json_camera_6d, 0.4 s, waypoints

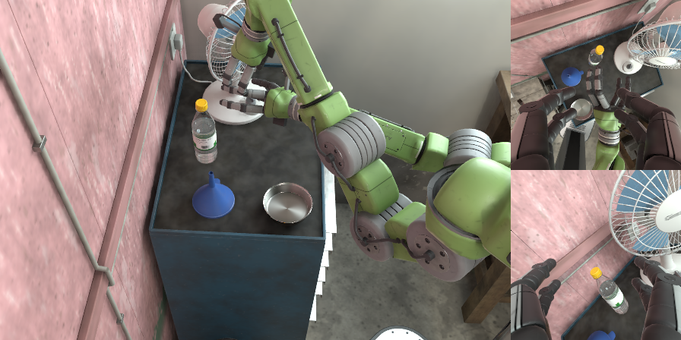R -35 -193 1348, -84 -30 46, 53 -25 81, 115, tips 18 -66 146, 18 65 147, -18 65 147, -18 -65 147. L -23 -212 1192, -17 40 90, 46 -78 43, 60, tips 18 38 146, 18 -38 147, -18 -38 147, -18 38 147. Camera 1215, 1 -62 -78
{"right": {"position": [-0.035, -0.193, 1.348], "rotation": [0.127, -0.923, -0.364, 0.530, -0.247, 0.811], "gripper": 0.115, "thumb": [0.018, -0.066, 0.146], "index": [0.018, 0.065, 0.147], "middle": [-0.018, 0.065, 0.147], "ring": [-0.018, -0.065, 0.147]}, "left": {"position": [-0.023, -0.212, 1.192], "rotation": [-0.871, -0.489, 0.050, 0.461, -0.776, 0.431], "gripper": 0.060, "thumb": [0.018, 0.038, 0.146], "index": [0.018, -0.038, 0.147], "middle": [-0.018, -0.038, 0.147], "ring": [-0.018, 0.038, 0.147]}}

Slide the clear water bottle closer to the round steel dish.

{"right": {"position": [-0.064, -0.186, 1.334], "rotation": [0.011, -0.654, -0.756, 0.524, -0.641, 0.561], "gripper": 0.115, "thumb": [0.018, -0.066, 0.146], "index": [0.018, 0.065, 0.147], "middle": [-0.018, 0.065, 0.147], "ring": [-0.018, -0.065, 0.146]}, "left": {"position": [0.007, -0.266, 1.208], "rotation": [-0.421, -0.870, 0.255, 0.887, -0.336, 0.316], "gripper": 0.060, "thumb": [0.018, 0.038, 0.147], "index": [0.018, -0.038, 0.147], "middle": [-0.018, -0.038, 0.147], "ring": [-0.018, 0.038, 0.147]}}
